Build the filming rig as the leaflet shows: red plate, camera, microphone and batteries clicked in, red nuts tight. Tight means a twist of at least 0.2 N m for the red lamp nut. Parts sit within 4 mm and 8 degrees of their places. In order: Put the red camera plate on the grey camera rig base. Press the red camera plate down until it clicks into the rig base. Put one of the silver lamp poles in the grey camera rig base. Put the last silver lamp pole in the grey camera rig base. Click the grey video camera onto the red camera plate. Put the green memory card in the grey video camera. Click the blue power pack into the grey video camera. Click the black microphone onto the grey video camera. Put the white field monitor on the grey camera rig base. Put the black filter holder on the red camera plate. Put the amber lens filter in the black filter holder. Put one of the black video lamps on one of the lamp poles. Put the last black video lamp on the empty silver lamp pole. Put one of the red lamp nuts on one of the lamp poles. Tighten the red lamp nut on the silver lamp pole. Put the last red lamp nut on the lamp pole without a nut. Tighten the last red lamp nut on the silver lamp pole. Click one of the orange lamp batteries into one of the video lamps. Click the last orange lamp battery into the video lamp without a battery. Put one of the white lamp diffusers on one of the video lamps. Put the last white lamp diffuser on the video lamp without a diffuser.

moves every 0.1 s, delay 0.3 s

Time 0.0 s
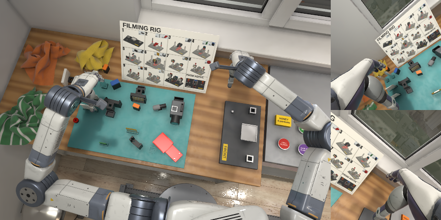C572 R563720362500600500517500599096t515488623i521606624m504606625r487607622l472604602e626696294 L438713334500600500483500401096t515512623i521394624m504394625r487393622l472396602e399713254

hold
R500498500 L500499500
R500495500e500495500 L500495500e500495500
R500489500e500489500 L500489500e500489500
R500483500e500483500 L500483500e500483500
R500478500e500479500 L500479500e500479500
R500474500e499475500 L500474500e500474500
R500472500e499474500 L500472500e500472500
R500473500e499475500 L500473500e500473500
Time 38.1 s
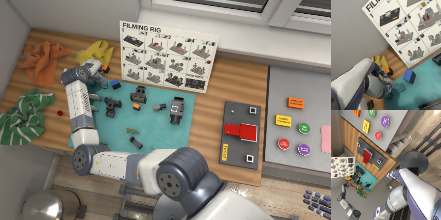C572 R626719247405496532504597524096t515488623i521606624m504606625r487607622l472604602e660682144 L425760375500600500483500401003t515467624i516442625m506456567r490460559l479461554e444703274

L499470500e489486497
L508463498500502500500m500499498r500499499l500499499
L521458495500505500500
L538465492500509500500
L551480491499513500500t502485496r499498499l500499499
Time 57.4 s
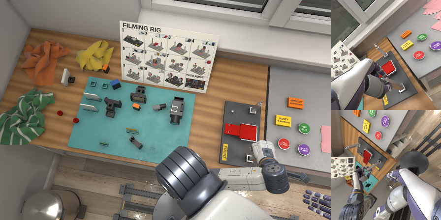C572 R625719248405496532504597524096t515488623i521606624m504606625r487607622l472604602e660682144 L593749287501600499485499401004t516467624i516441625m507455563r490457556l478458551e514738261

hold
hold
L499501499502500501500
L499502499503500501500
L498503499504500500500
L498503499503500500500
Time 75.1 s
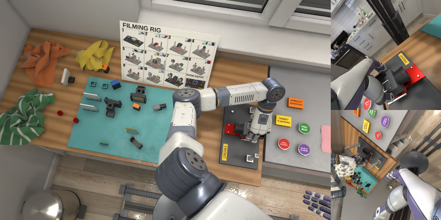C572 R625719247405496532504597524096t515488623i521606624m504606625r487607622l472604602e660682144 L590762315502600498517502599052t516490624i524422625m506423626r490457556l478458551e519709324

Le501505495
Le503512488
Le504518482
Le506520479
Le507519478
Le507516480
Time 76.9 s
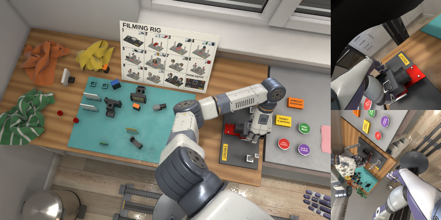C572 R626719247405496532504597524096t515488623i521606624m504606625r487607622l472604602e660682144 L590761315502600498517502599062t516494624i524417626m507418626r490458556l478458551e521716317

L468483498500488500500r500500502e456491510
L460493497499483500500r500500502l500501504
L460498498499480500500r500500502l500500502
L463501499499479500500r500500502
L464502499500479500500r500500502
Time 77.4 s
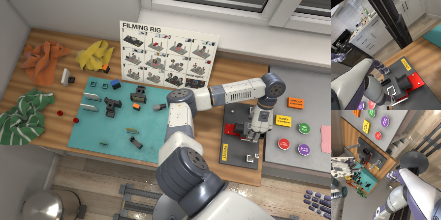C572 R626719247405496532504597524096t515488623i521606624m504606625r487607622l472604602e660682144 L585751314502600499510501600071t515497624i524411626m507411626r490460562l479461558e512710324

L464502498500479500500r500500502
L463502498500479501500
L463502497500479500500
L463503497500479500500
L463504497500479500500
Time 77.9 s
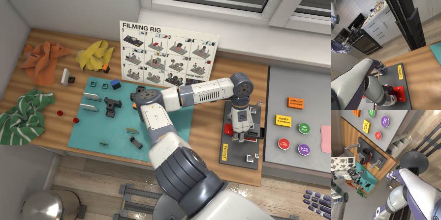C572 R626719247405496532504597524096t515488623i521606624m504606625r487607622l472604602e660682144 L567751313503600499476502597071t515496624i524411626m507411626r490460565l478461560e485707321

L465504498499479500500
L466503498499480500500
L468502498500481500500
L469502496500482500500e466471479
L469503495500482501500e467490464
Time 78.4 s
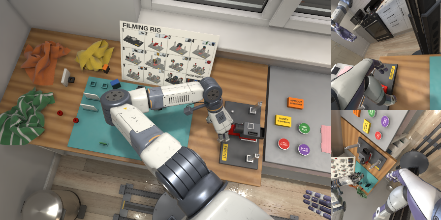C572 R626719247405496532504597524096t515488623i521606624m504606625r487607622l472604602e660682144 L548752312503600500441502580071t515496624i524411626m507411626r490460566l478461560e455689314

L468504496500481501500e467501451
L466503498500480501500e469504443
L464503499500479500500e474511432
L464503498500479501500e481519424
L464503498500479501500e490523420
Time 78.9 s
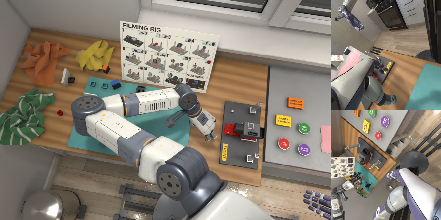C572 R626719247405496532504597524096t515488623i521606624m504606625r487607622l472604602e660682144 L535753310503600500421502561071t515496624i524411626m507411626r490460566l478461560e443682302

L464503497500480501500e499522421
L464503497500479501500e507521423
L465503497500480501500e514519429
L465503498500479501500e520520433
L465503498500479500500e526519440
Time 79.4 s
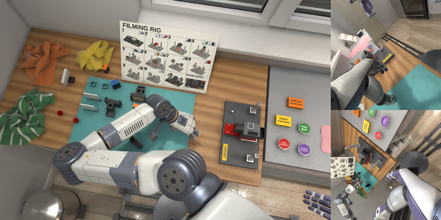C572 R626719247405496532504597524096t515488623i521606624m504606625r487607622l472604602e660682144 L515754309502600501404502527071t515496624i524411626m507411626r490460566l478461560e436692259

L465503498500479501500e525514448
L466502498500480501500e519504458
L466503498499479501500
L465503497499479500500
L466503497500479500500
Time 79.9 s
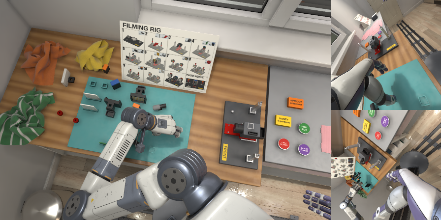C572 R626719247405496532504597524096t515488623i521606624m504606625r487607622l472604602e660682144 L500755308502600502400502495071t515496624i524411626m507411626r490460566l478461560e445699235

L466503497500479500500
L466503497500479501500
L465503498500479501500e515499479
L464503498500479501500e517503482
L465504499500479500500e509496486
